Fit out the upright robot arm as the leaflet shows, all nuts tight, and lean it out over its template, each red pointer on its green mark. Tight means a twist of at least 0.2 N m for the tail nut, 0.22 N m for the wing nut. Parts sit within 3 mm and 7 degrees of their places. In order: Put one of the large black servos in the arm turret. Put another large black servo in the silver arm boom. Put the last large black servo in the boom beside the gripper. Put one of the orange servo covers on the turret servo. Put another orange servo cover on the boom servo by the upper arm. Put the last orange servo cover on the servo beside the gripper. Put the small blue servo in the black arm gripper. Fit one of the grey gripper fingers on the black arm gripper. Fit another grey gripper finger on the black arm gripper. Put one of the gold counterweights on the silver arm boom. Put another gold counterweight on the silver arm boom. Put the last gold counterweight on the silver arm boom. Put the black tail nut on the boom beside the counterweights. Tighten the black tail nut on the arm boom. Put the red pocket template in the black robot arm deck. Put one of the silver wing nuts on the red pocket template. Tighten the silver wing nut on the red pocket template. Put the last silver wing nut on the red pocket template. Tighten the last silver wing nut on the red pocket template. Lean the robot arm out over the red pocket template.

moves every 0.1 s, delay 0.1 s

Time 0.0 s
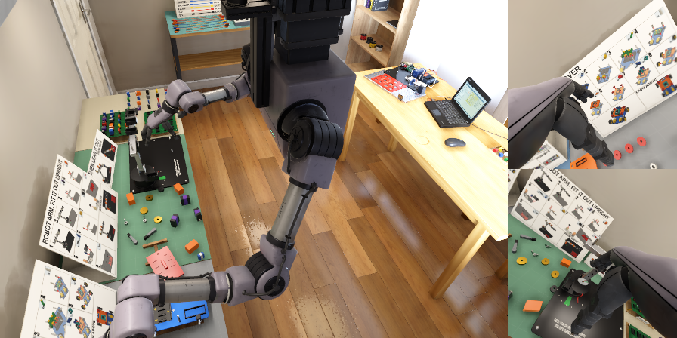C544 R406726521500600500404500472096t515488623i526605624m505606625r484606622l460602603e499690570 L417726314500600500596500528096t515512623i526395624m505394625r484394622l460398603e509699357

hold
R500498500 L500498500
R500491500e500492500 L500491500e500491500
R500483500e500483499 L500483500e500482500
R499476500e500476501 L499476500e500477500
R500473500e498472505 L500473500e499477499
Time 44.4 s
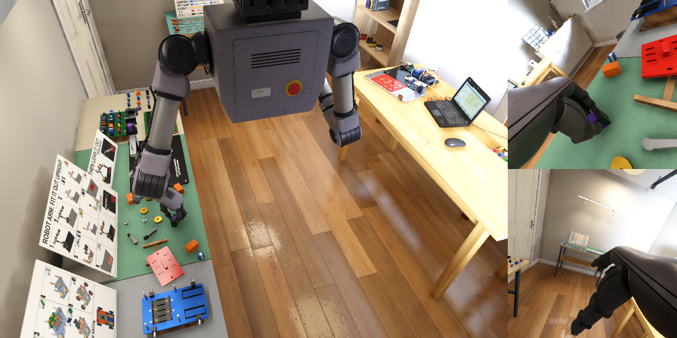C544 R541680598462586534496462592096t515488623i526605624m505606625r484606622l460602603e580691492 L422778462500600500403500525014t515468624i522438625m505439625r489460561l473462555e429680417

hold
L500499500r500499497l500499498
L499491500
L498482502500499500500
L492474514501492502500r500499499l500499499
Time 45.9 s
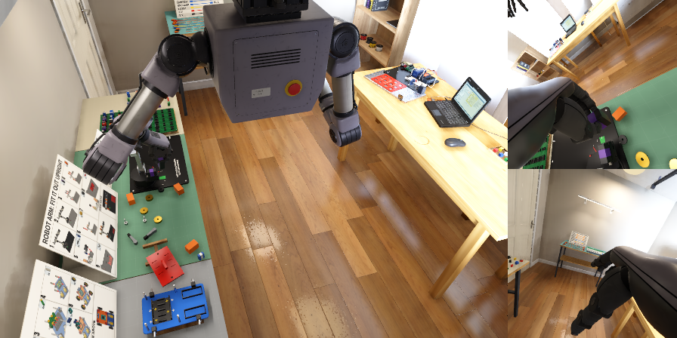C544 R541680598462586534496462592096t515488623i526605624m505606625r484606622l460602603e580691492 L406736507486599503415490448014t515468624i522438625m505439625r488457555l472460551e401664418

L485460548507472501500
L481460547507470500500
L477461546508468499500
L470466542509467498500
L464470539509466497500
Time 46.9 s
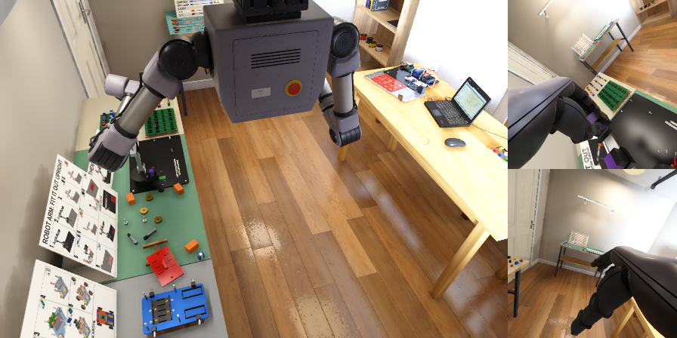C544 R541680598462586534496462592096t515488623i526605624m505606625r484606622l460602603e580691492 L375706546487598513508514401014t515468624i522438625m505439625r488457555l472460551e396669435

L486507502502490499500
L493507500501494500500
L497505500501496500500
L498502500
L499501500500499500500
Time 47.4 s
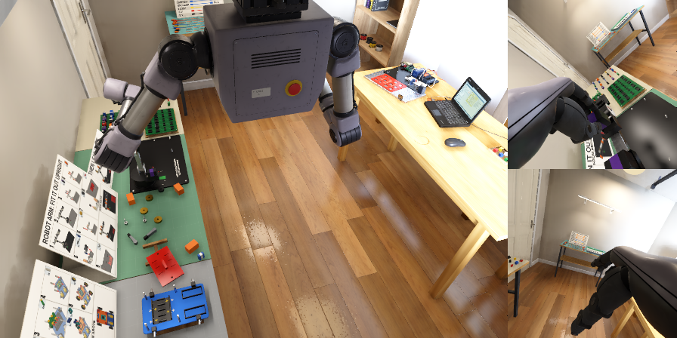C544 R541680598462586534496462592096t515488623i526605624m505606625r484606622l460602603e580691492 L370708547487598515523517404014t515468624i522438625m505439625r488457555l472460551e399672437

hold
hold
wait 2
L500502501
L500505502
L500506502500501501500
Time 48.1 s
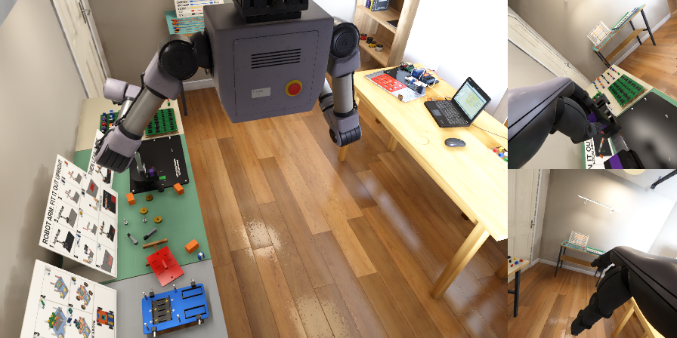C544 R541680598462586534496462592096t515488623i526605624m505606625r484606622l460602603e580691492 L369709547487598515523517404014t515468624i522438625m505439625r488457555l472460551e400673438

L500506501
L500505500
L501505500
L503503499
L504502498
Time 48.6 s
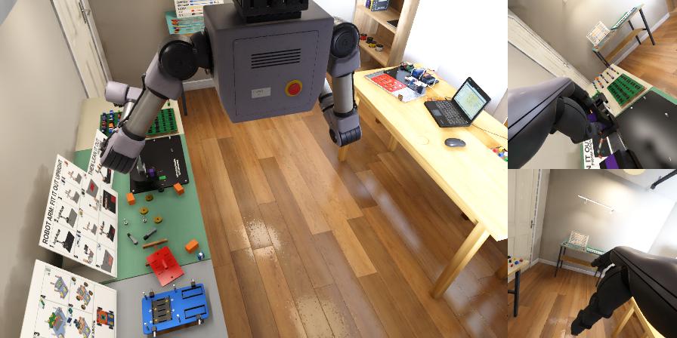C544 R541680598462586534496462592096t515488623i526605624m505606625r484606622l460602603e580691492 L370712548486598515522518404014t515468624i522438625m505439625r488457555l472460551e402675439

L502501499497500497500
L499501502493500493500
L497502504490501491500
L497502504490501491500
L498503503493500494500t503478492m500514493
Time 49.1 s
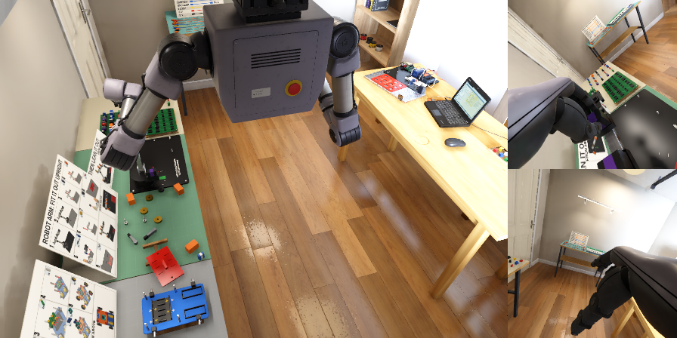C544 R541680598462586534496462592096t515488623i526605624m505606625r484606622l460602603e580691492 L370713548494600507523508403014t515468624i522438625m505439625r488457555l472460551e400675443

L499504501
L500505500
L500506500
L500507500
L500506500
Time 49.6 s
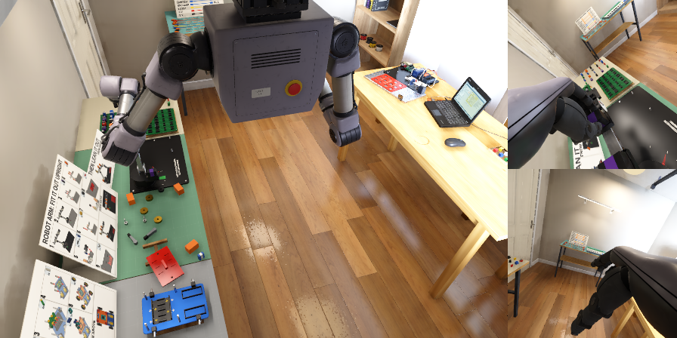C544 R541680598462586534496462592096t515488623i526605624m505606625r484606622l460602603e580691492 L369715549499600501523501403014t515468624i522438625m505439625r488457555l472460551e400676448

L500505500
hold
hold
L501500500
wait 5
L501501499t501488496i500506498m500507497
Lt500501500i500501500m500501500
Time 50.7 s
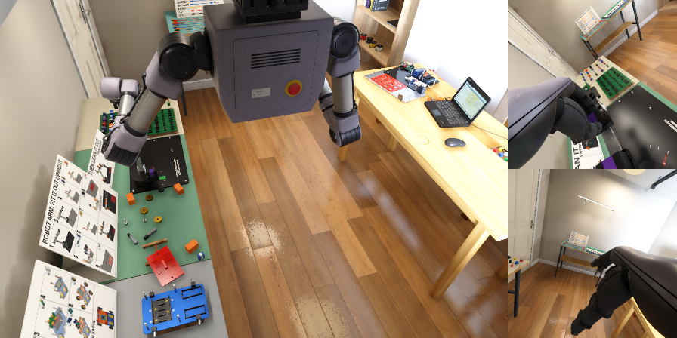C544 R541680598462586534496462592096t515488623i526605624m505606625r484606622l460602603e580691492 L369716549499600501523501403015t515468624i522439625m505439625r488457555l472460551e401676448

Li500499500m500499500
hold
Lt501500500i500499500m500499500
Lt500501500i500499500
Lt500505500i500495500m500495500r500500501
Lt500508500i501491500m500491500r500502505l500501504
Lt500506500i501493500m500491500r500503506
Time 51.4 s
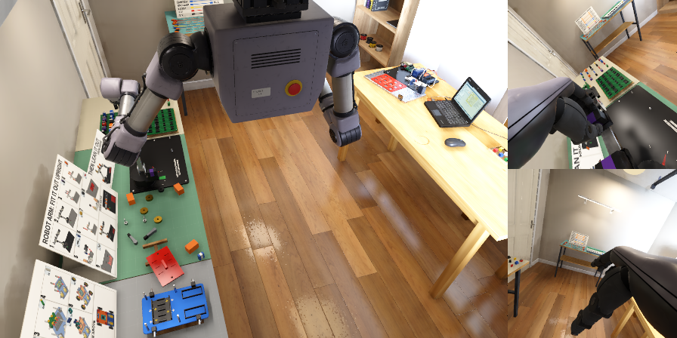C544 R541680598462586534496462592096t515488623i526605624m505606625r484606622l460602603e580691492 L369716549500600501523501403021t515472624i522435625m505436625r488457556l472460551e401676448

Lm500495500r500502507l500501504
Lm500499500r500501506l500501504
Lm500501500r500500504l500501504
L500495500
L500487500l500501502
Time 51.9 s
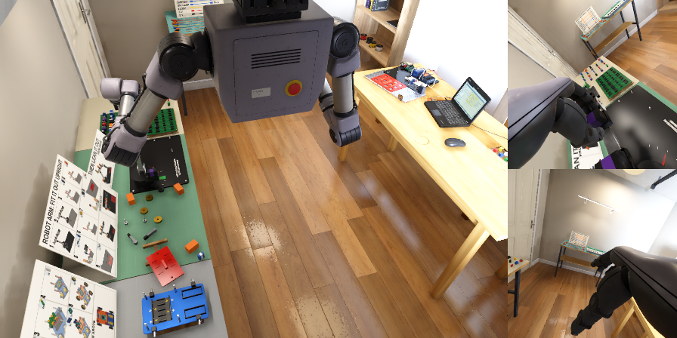C544 R541680598462586534496462592096t515488623i526605624m505606625r484606622l460602603e580691492 L369717549500600501523501403034t515478624i523428625m505428625r489460565l473462558e401676448

L506480498500501500500t500504500i500496500m500496500r500500501
L518477494501502500500t500508500i501493500m500492500
L532484486502507502500
L544497476504515504500
L547514470505520505500
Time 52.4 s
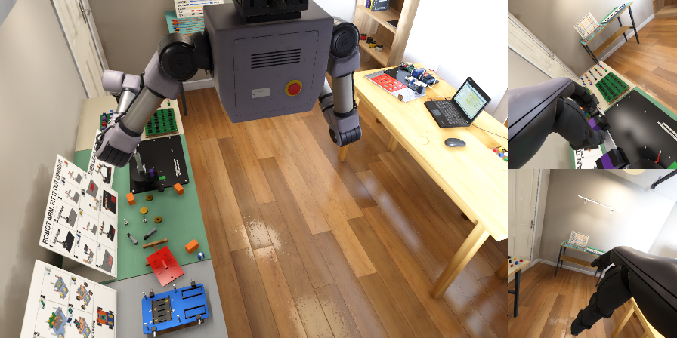C544 R541680598462586534496462592096t515488623i526605624m505606625r484606622l460602603e580691492 L377708546498600502519503402047t515484624i523422625m505422625r489460566l473463559e398673442

L544529468505523506500
L538540469505523506500
L533546470505523507500
L529551469504523508500
L524553471504522508500
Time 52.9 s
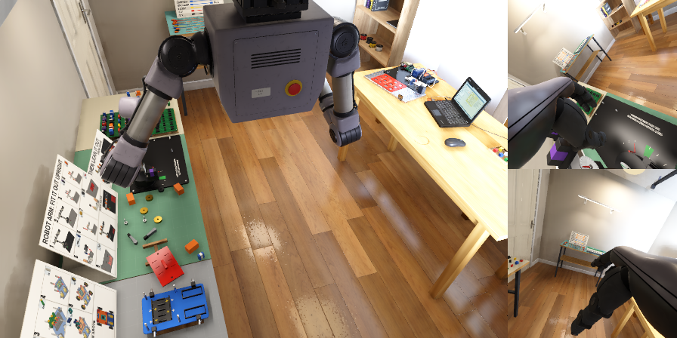C544 R541680598462586534496462592096t515488623i526605624m505606625r484606622l460602603e580691492 L398723530489598514478511403050t515486624i523421625m505421625r489460566l473463559e410673421

L521554472503522509500
L519552473503522510500
L518547474503520509500
L517544474502519509500
L517537478501517509500
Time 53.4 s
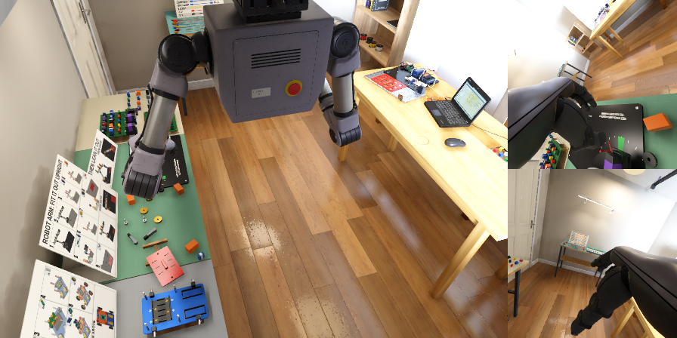C544 R541680598462586534496462592096t515488623i526605624m505606625r484606622l460602603e580691492 L409750516480595526441509420050t515486624i523421625m505421625r489460566l473463559e425676414

L515529483501515508500
L512522487500512506500
L507516492500508505500
L504510497500505503500
L502505499
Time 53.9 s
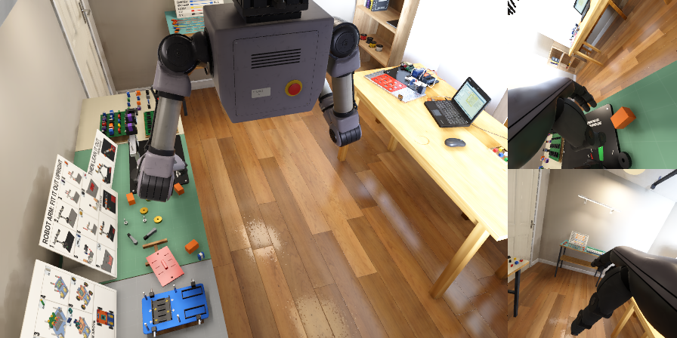C544 R541680598462586534496462592096t515488623i526605624m505606625r484606622l460602603e580691492 L416765508474591533423501437050t515486624i523421625m505421625r489460566l473463559e434679414

L500502500
hold
hold
hold
L502507497
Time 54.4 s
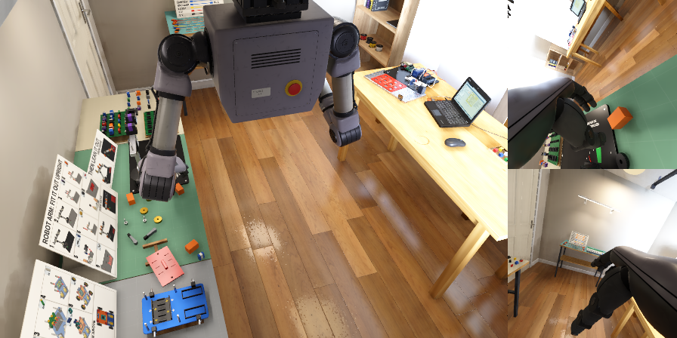C544 R541680598462586534496462592096t515488623i526605624m505606625r484606622l460602603e580691492 L417766508474591533421500438050t515486624i523421625m505421625r489460566l473463559e434679415

L504516494
L505522494
L504523497500500501500
L502522499
L500520501t500498500i500502500m500502500
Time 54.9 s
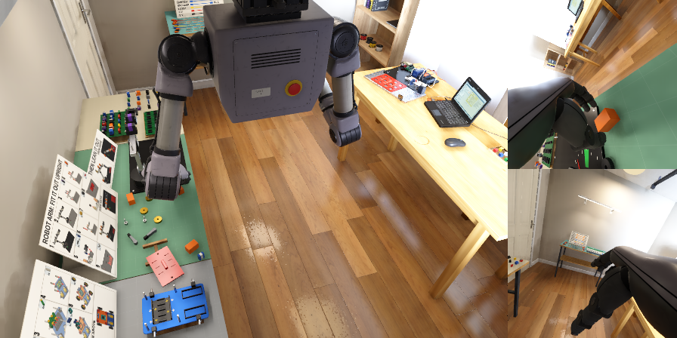C544 R541680598462586534496462592096t515488623i526605624m505606625r484606622l460602603e580691492 L419776506474591533421500438050t515486624i523421625m505421625r489460566l473463559e437682417

L498514502t500495500i500505500m500505500
L498509502
L500505500t500496500i500504500m500504500
L500502500i500501500m500501500
Lt500490499i500505499m500505499r500499498l500500498
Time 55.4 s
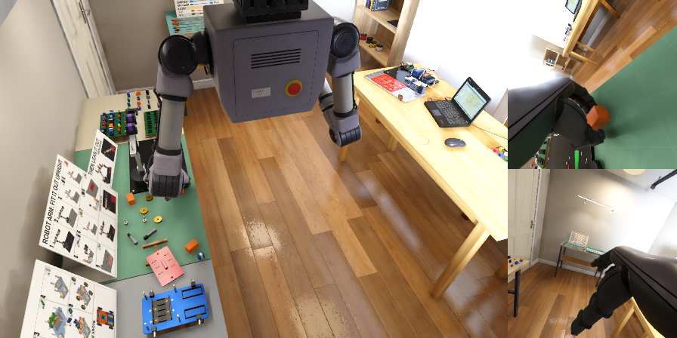C544 R541680598462586534496462592096t515488623i526605624m505606625r484606622l460602603e580691492 L418781506473591533421500438039t515481624i523426625m505426625r489460566l473463559e437684422

Lt500499500i500502500m500503500r500499500l500499500
Lt500497500i499505500m500505500r500500501l500500501
Lt500497501i499507501m500504501r500501501l500500501
Lt500492500i500504500m500504500
Lt500497500i500505500m500505500
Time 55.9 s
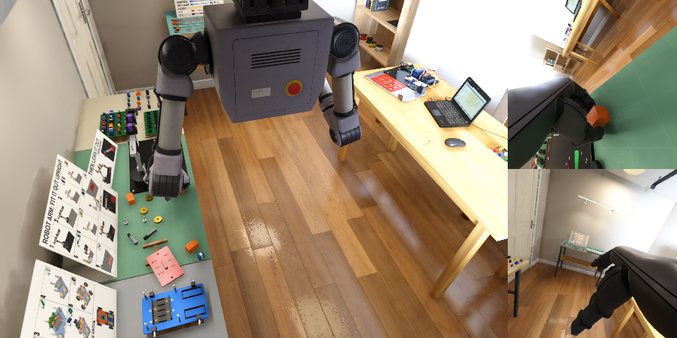C544 R541680598462586534496462592096t515488623i526605624m505606625r484606622l460602603e580691492 L418781507473591533421500438027t515475624i522433626m505432625r489460566l473462560e437684422

Li500502500m500503500
Lt501492498i499507499m500504499r500499499l500500499
Lt502480494i499510497m500507497r500500497l500500497
Lt502474491i499513495m500510495
Lt502476492r500500497
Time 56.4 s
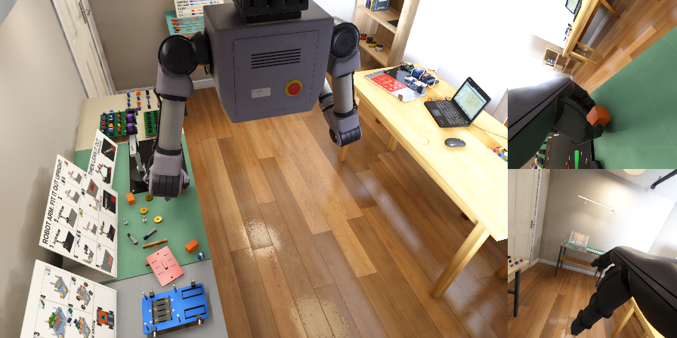C544 R541680598462586534496462592096t515488623i526605624m505606625r484606622l460602603e580691492 L418781507473591533421500438021t515472624i522436626m505435625r489460564l473462558e437684422

Lt503476492i499514496m500511496r500500497l500500498
Lr500500497l500500498
Lr500500497l500500498
L500498500r500499497l500500498
L500492500
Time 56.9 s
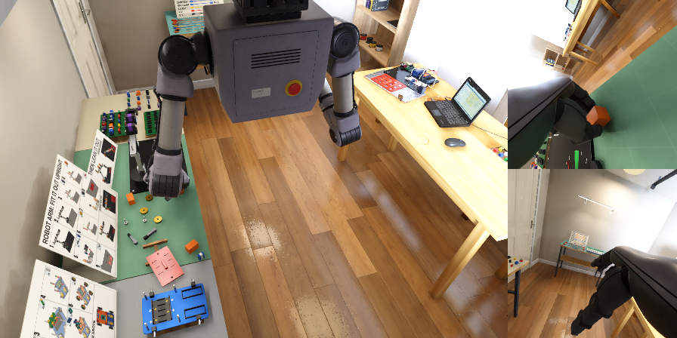C544 R541680598462586534496462592096t515488623i526605624m505606625r484606622l460602603e580691492 L418781507473591533421500438020t515471624i522436626m505436625r489460560l473462555e437684422

L500484500500498500500t503478493i499512496m500509496r500499498l500499498
L499476500500487499500t503479493r500499498l500499498
L497470500501476498500t503480494m500508497
L495465499502468498500i499511496r500499499l500499499
L492462499503464499500r500499499
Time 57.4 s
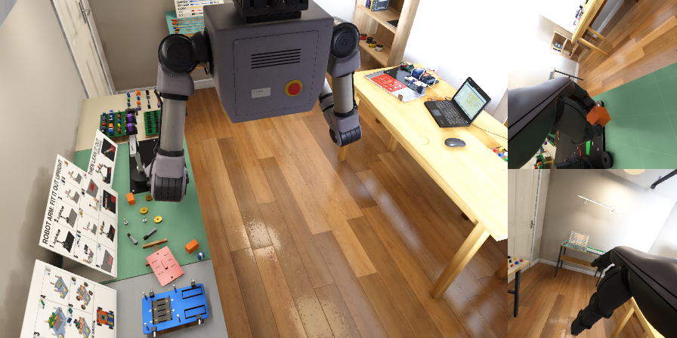C544 R541680598462586534496462592096t515488623i526605624m505606625r484606622l460602603e580691492 L417770506468591526438501421021t515472624i522436626m505436625r488458557l473461552e441681415

L489464501504466501500r500499499l500499499
L484469503505469502500t502479493l500499499
L481474504505471503500t502478493i499512496m500509496
L477480507505473504500
L473487510506475504500
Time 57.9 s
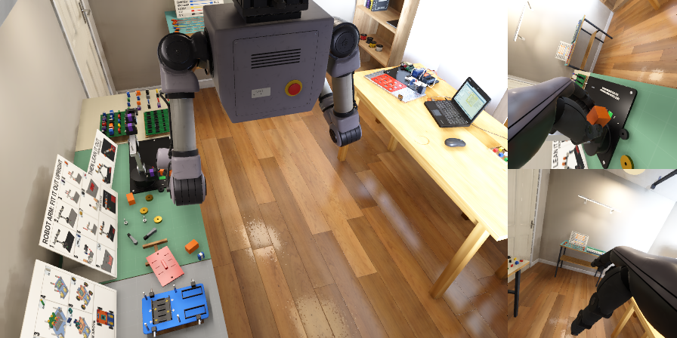C544 R541680598462586534496462592096t515488623i526605624m505606625r484606622l460602603e580691492 L408753506457589511492508401021t515471624i522436625m505436625r488457556l472460551e456679410

L470493512506477504500
L471500511505481504500t503477492
L478504509504486504500
L484505507503490503500
L492504504502494502500
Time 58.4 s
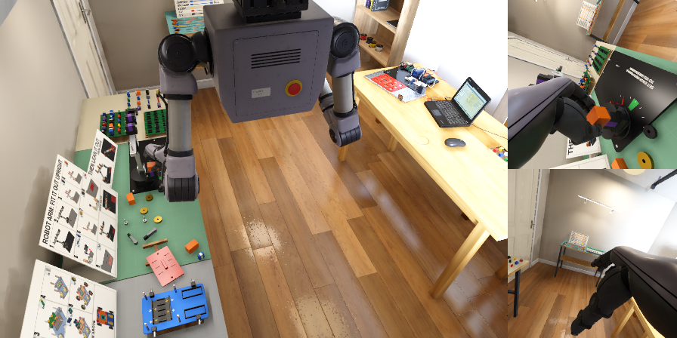C544 R541680598462586534496462592096t515488623i526605624m505606625r484606622l460602603e580691492 L394752511449586502525516404020t515471624i522436625m505436625r488457556l472460551e450683416

L496503502501497501500
L498503501
hold
hold
hold
L500501500500499501500
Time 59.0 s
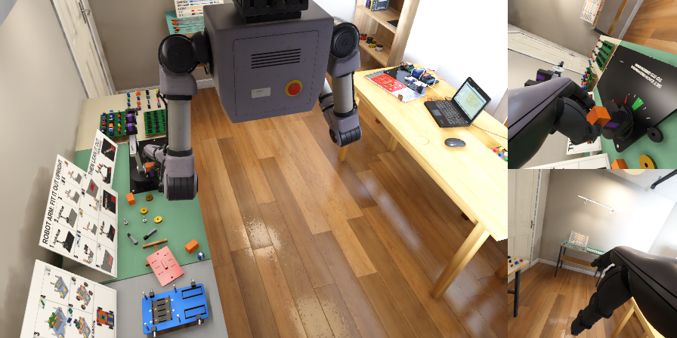C544 R541680598462586534496462592096t515488623i526605624m505606625r484606622l460602603e580691492 L393753512448585501528518406020t515471624i522436625m505435625r488457556l472460551e448684419

L500503500501499501500
L500505501501500501500
L500506501501500502500
L500506501
L499505501
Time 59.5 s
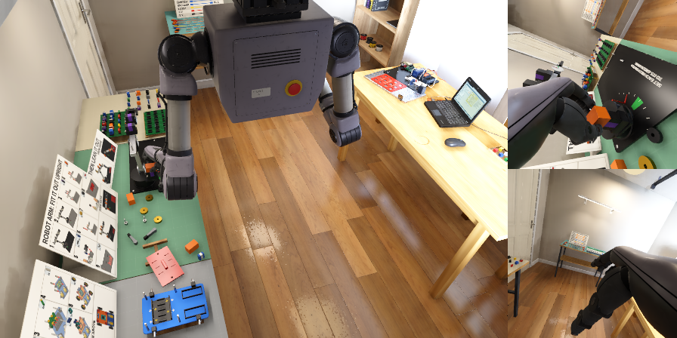C544 R541680598462586534496462592096t515488623i526605624m505606625r484606622l460602603e580691492 L392755512446584501529520406020t515471624i522436625m505435625r488457556l472460551e448684420

L497502502
L495500503499500498500
L495500503495500495500
L495500504492501493500
L496501504490501492500
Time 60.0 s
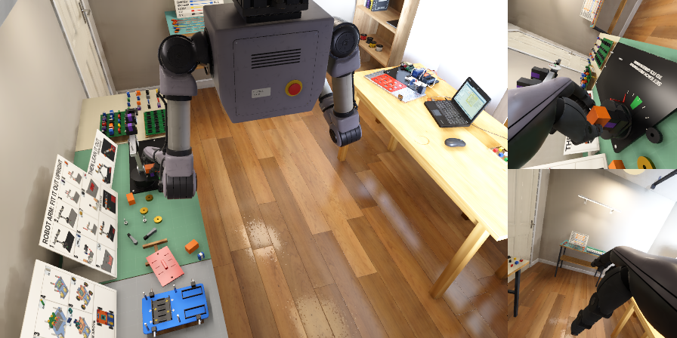C544 R541680598462586534496462592096t515488623i526605624m505606625r484606622l460602603e580691492 L391756513449586499529516406020t515471624i522436625m505436625r488457556l472460551e448685422

L498502504491501492500
L499503503
L500504501
L500506501
L500506501
